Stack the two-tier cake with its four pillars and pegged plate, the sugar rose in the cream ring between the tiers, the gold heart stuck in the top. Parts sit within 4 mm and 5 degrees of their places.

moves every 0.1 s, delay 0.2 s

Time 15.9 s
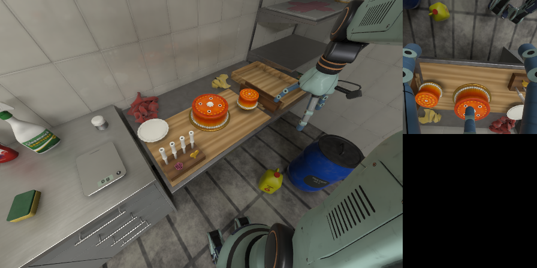C551 R584587346500600500402500479142t500418647i571541647m429541647e552508267

hold
B502498503
B508494511
B515487522
B523481532
B530476541
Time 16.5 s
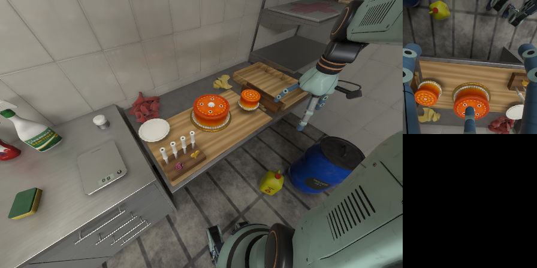C551 R584586347500600500402500479142t500418647i571541647m429541647e552508267

B535473547
B539469553
B540468556
B541468556
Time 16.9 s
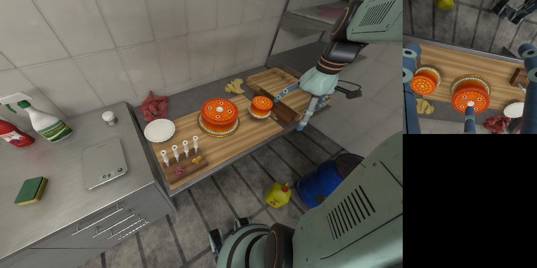C551 R584587346500600500402500479142t500418647i571541647m429541647e552508268

B540469554
B536472550
B532475545
B527479538
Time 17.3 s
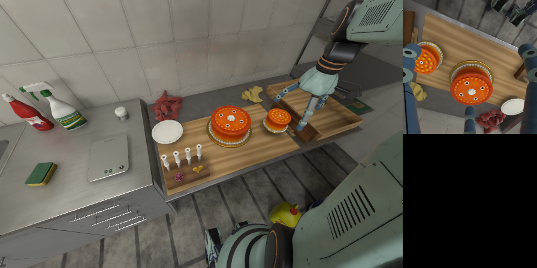C551 R584587346500600500402500479142t500418647i571541647m429541647e550508265

B521483530
B513489519
B505495508
hold
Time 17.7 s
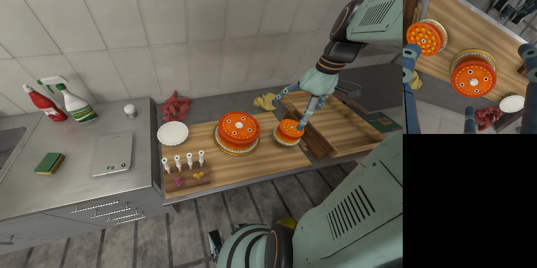C551 R584587346500600500402500479142t500418647i571541647m429541647e551508266

hold
hold
hold
hold
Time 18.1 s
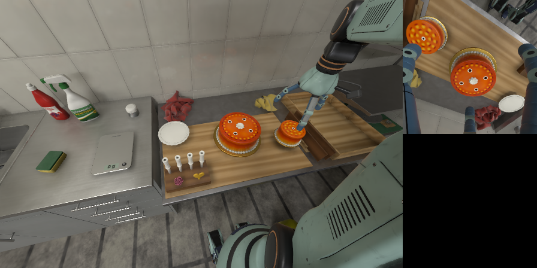C551 R584587346500600500402500479142t500418647i571541647m429541647e552508268

hold
R494503497500499500500t500504500i496498500m504498500
R487507494501498500500t500512500i490494500m510494500
R476512488501496500500i490494500m510494500
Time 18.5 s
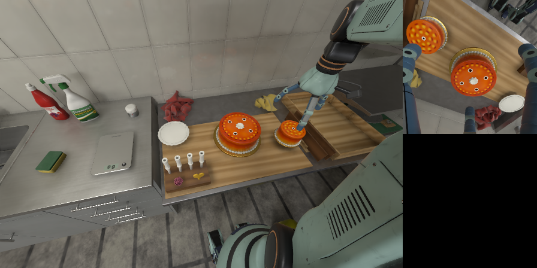C551 R584587346500600500402500479142t500418647i571541647m429541647e552508267

R466517482501494500500t500510499i491495499m509495499
R459520480502492500500t500506500i491495500m509495500
R456521479502491500500t500505500i490495500m510495500
R457522479502491500500t500505500i490494500m510494500
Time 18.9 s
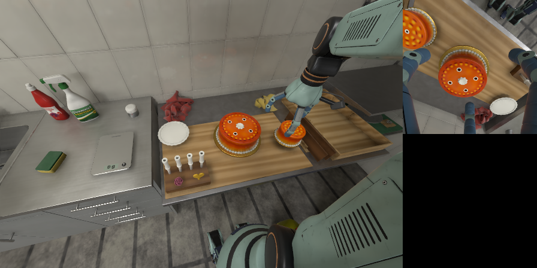C551 R572593340501600502404501472119t500432647i558534647m442534647e549506261

R459522478502491501500t500507500i490494500m510494500
R458523478502491501500t500508500i490494500m510494500
R457523479502491501500t500508500i490494500m510494500
R457522481502491501500t500508500i490494500m510494500
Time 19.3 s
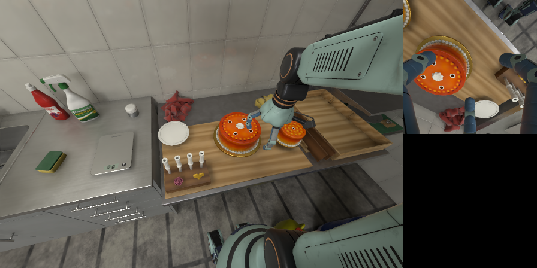C551 R553603331501600505409503459096t500439647i547527647m453527647e547505250

R457521482502491501500t500508500i490494500m510494500
R457520482501492501500t500509500i489494500m511494500
R458519481501492501500t500511500i495497500m505497500
R456520482502492501500t500512500i495497500m505497500
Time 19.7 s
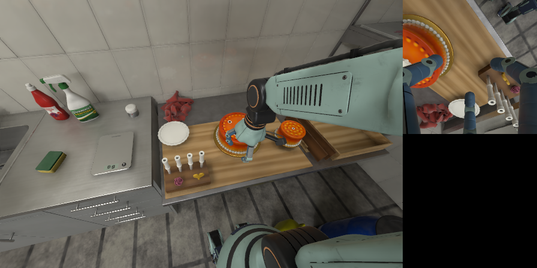C551 R534613322500600508415505447071t500449647i535520647m465520647e549505245

R455521484501493501500t500512500
R455522485501494501500t500502500i494497499m506497499
R456522487501495501500t500509497i486492495m514492495
R456522489501495501500t500504499i497498499m503498499
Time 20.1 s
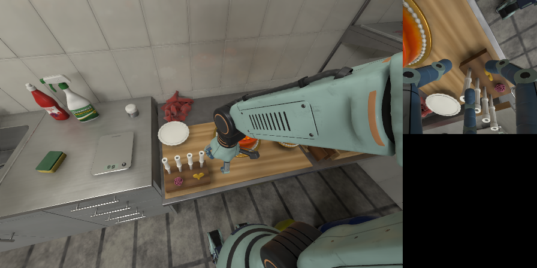C551 R514622315499599511422506438053t500464647i529517647m471517647e551505249

R455522491500496501500t500510498i493496497m507496497
R454520492500498501500t500499501i508505502m492505502
R454520492500499501500i507504502m493504502
R455520494
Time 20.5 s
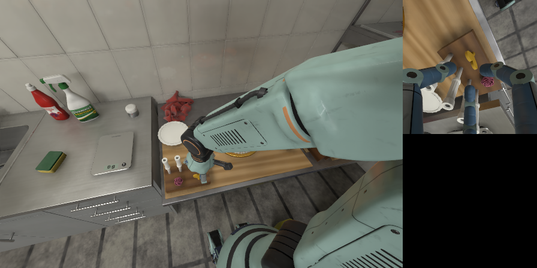C551 R495631310499599512426507433035t500471645i521512644m479512644e543506261

R458521496
R470518498
R483513500
R494506500
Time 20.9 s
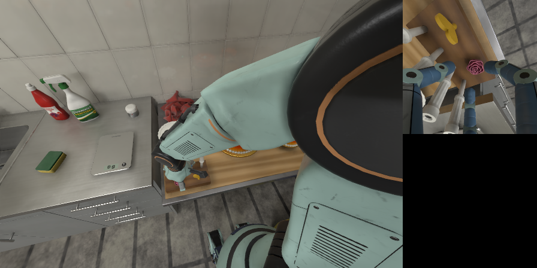C551 R477640307499599512427507433049t500467646i528516646m472516646e528511270

hold
hold
hold
R500508501
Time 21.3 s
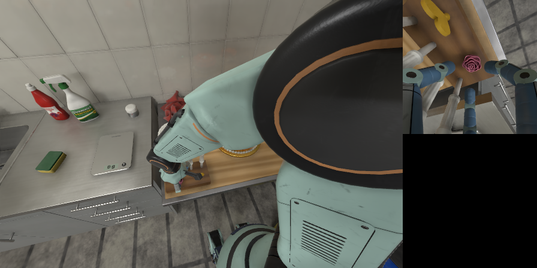C551 R474642307498599512426507433049t500467646i528516646m472516646e523513272

R500516501
R500521501
R501522501500500501500
R501518500
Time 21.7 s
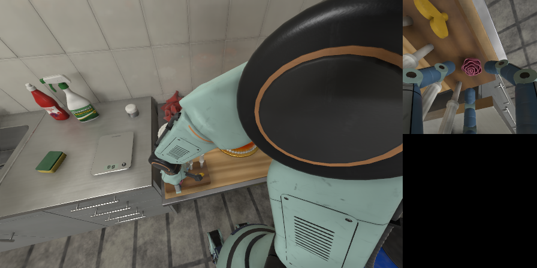C551 R474647307498599512426506433049t500467646i528516646m472516646e521514274

R499513498
hold
R499502500
hold
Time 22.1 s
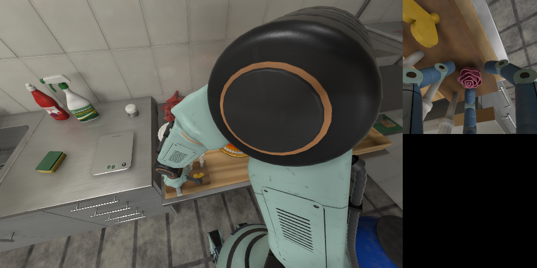C551 R474654307497599512426506433049t500467646i528516646m472516646e516518278

Rt500504500i496498500m504498500
hold
Ri496498500m504498500
Rt500504500i496498500m504498500
Ri496498500m504498500
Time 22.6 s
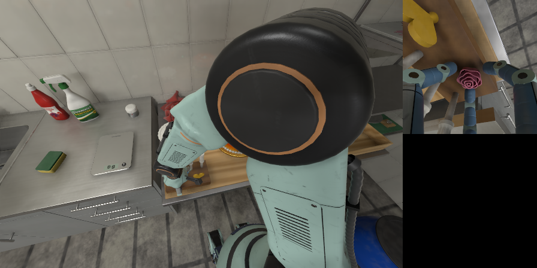C551 R474654307497599512426506433043t500470646i525515646m475515646e516518278

Rt500504500i496498500m504497500
Rt500504500i496497500m504497500
Ri496497500m504497500
Rt500500501i499499499m502499499
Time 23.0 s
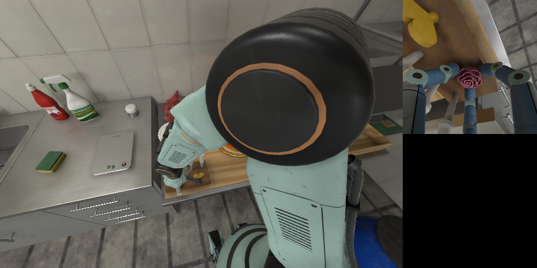C551 R474654307497599512426506433034t500474646i521513647m479512647e516518278

Rt500503498i494497497m506497497
Rt500506497i492495496m508495496
Ri492496497m508496497
Rm507496497
hold
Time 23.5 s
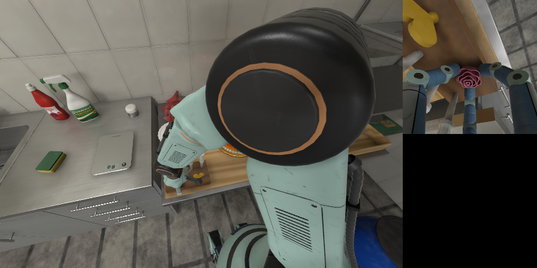C551 R474654307497599512426506433031t500475646i520511646m480511646e516518278

hold
R501493500
R502484499
R505471499
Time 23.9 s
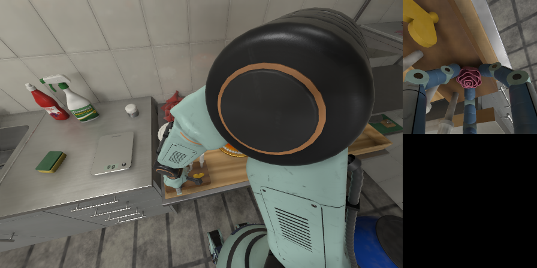C551 R474654307497599512426506433031t500476646i520512646m480511646e516518278

R509461499
R517457500
R524457503
R530460509
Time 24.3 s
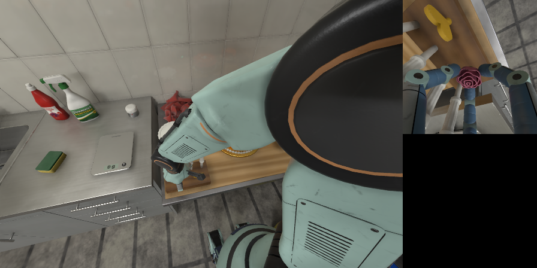C551 R477640307497599512426506433031t500476646i520512646m480511646e525512272

R534465515
R537473521
R540479526
R541486530
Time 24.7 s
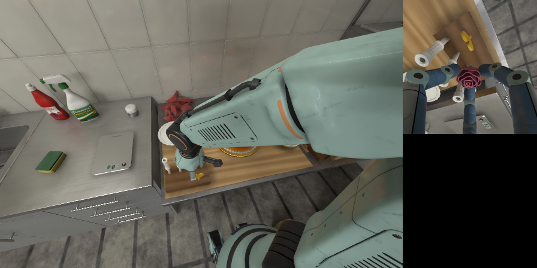C551 R491623312496599512426505432030t500476646i520512646m480511646e542507261

R540491532
R538496535
R535500537
R533502540i494495497
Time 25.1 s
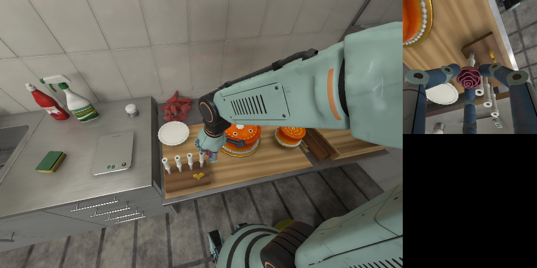C551 R508617325496599511426505432030t500476646i520512646m480511646e547506256

R533505541
R532508542
R531511541
R531514542
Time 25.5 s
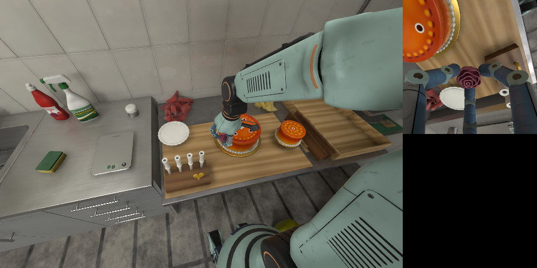C551 R523618342496599511427505432030t500476646i520511646m481511646e545507264

R531516544
R530517544
R529518541
R528519537
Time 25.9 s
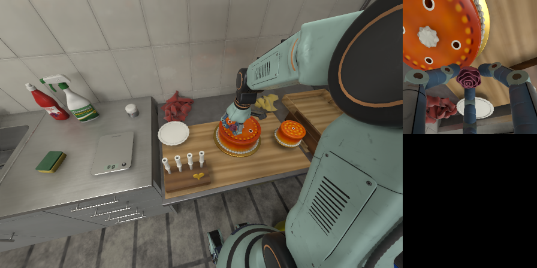C551 R536624360496599511427505432030t500476646i520511646m481511646e544512280

R526520533
R520518523
R513516513
R507511505
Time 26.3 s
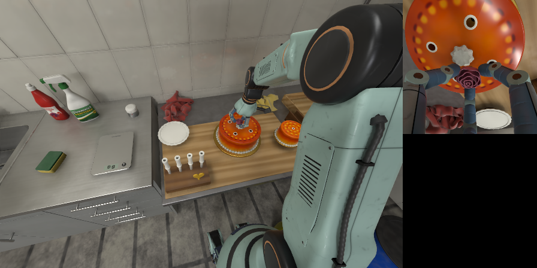C551 R547632375497599511427505432030t500476646i520511646m481511646e547520295

R502507502
R500503500501500499500
hold
hold
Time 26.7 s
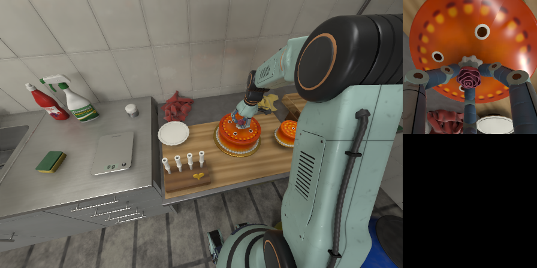C551 R549636377497599512426506432030t500476646i520511646m481511646e548523300

hold
R500502500
R500503500
R501504500
R501504499i493496497m506495497
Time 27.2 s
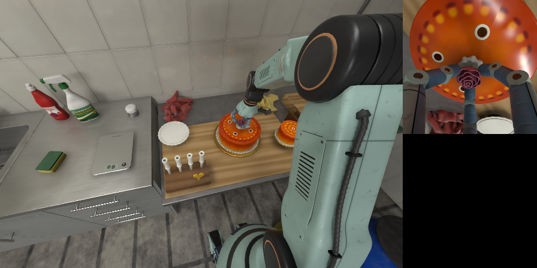C551 R549636377498599512427507432030t500476646i520511646m481511646e548523299

R500503499
hold
R500501500
hold
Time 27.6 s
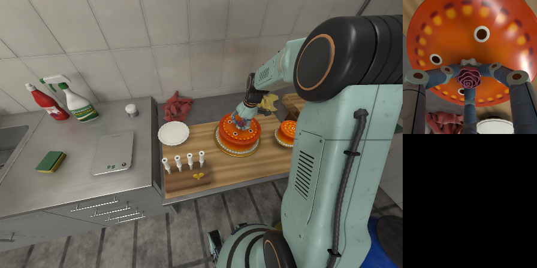C551 R549638377498599512427507432030t500475646i520511646m480511646e548523300

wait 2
Rt500503499i497498499m503498499
Rt500501500i499500500m501500500
Rt500498500i502501500m498501500
Rt500496500i504502500m496502500
